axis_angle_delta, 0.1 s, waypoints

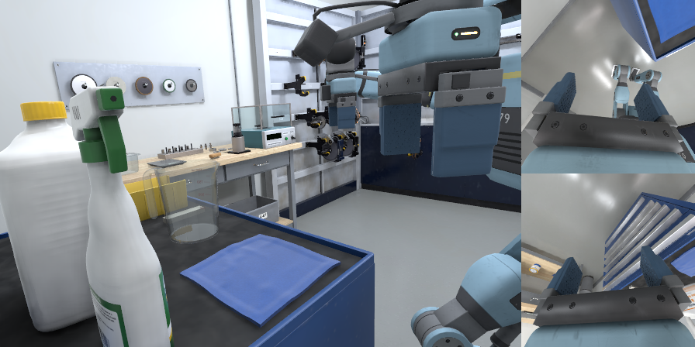R 499 -110 192, 0 0 -100, 0 100 0, 94. L 541 394 196, 0 0 -100, 0 -100 0, 94. Camera 678 667 244, 4 -98 -21, -100 -3 -8

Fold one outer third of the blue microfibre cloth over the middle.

left gripper: 5.4
